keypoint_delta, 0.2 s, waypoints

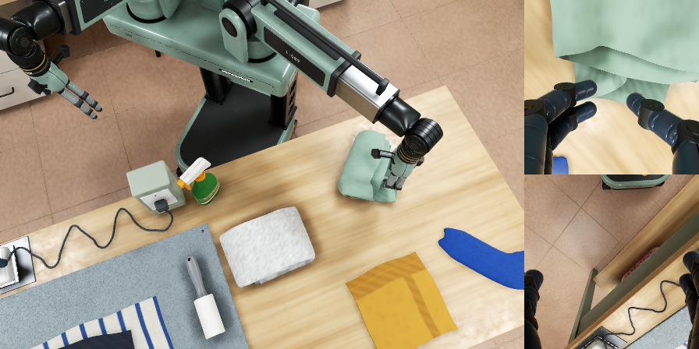R -509 872 516, 0 100 0, 91 0 -41, 126, tips 0 -75 146, 12 74 147, -12 74 147. L 332 1032 367, 0 100 -1, 24 1 97, 27, tips 0 23 146, 12 -22 147, -12 -22 147. Camera 2008, -2 94 34, 100 2 0

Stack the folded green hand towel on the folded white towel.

R500500500 L498486535516501496481500502t500500500i500500500m500500500
